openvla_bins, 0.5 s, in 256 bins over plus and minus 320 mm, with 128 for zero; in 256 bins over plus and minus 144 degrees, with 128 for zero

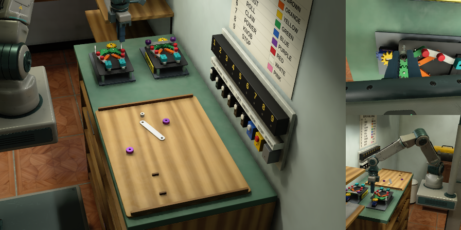R -203 -304 1936, -4 80 61, 43 56 -71, 13. Base. Camera 1038, 3 -80 -60

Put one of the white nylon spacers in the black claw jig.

128 131 130 128 128 128 1 128 128 128
